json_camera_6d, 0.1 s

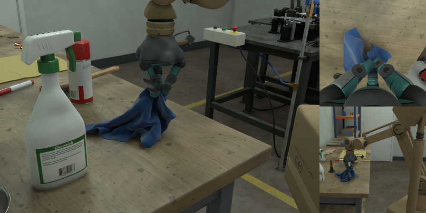R 0 -44 767, -1 92 39, 28 38 -88, 2, tips 0 -8 118, 10 6 120, -12 7 121. Camera 1273, 2 -92 -39
{"arm": {"position": [0.000, -0.044, 0.767], "rotation": [0.961, -0.094, 0.261, 0.277, 0.377, -0.884], "gripper": 0.002, "thumb": [0.000, -0.008, 0.118], "index": [0.010, 0.006, 0.120], "middle": [-0.012, 0.007, 0.121]}}

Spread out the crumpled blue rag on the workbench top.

{"arm": {"position": [-0.023, -0.040, 0.769], "rotation": [0.961, -0.093, 0.262, 0.277, 0.377, -0.884], "gripper": 0.000, "thumb": [0.000, -0.002, 0.114], "index": [0.002, 0.002, 0.115], "middle": [-0.003, 0.001, 0.115]}}
